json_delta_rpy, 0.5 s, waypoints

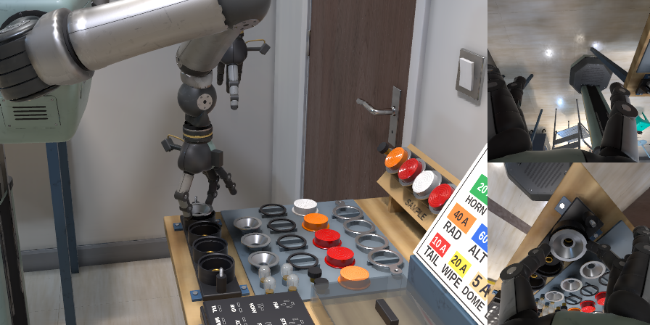R 346 -42 60, 0 0 -100, 63 77 0, 54, tips 0 -38 145, 23 94 136, 0 34 147, -23 94 136. L 447 319 194, 0 0 -100, 0 -100 0, 126, tips 0 76 145, 23 -100 131, 0 -74 147, -23 -100 131. Base. Camera 305 -1280 646, 10 92 -37, 99 -11 1

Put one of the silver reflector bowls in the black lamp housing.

{"right": {"position": {"x": 2.0, "y": -0.2, "z": 0.0}, "rotation": {"roll": 0.1, "pitch": -0.1, "yaw": 0.7}, "grip": 0.31, "thumb": {"thumb_x": 0.0, "thumb_y": 1.0, "thumb_z": 0.0}, "index": {"index_x": 0.0, "index_y": -0.3, "index_z": 0.2}, "middle": {"middle_x": 0.0, "middle_y": -1.0, "middle_z": 0.0}, "ring": {"ring_x": 0.0, "ring_y": -0.3, "ring_z": 0.2}}, "left": {"position": {"x": -0.3, "y": -0.6, "z": -0.7}, "rotation": {"roll": 0.1, "pitch": 0.0, "yaw": 0.0}, "thumb": {"thumb_x": 0.0, "thumb_y": 0.2, "thumb_z": -0.1}, "index": {"index_x": 0.0, "index_y": -3.2, "index_z": -3.2}, "ring": {"ring_x": 0.0, "ring_y": -3.2, "ring_z": -3.2}}, "base": {"forward": 0.6, "left": -0.2, "turn_left": 0.0}}
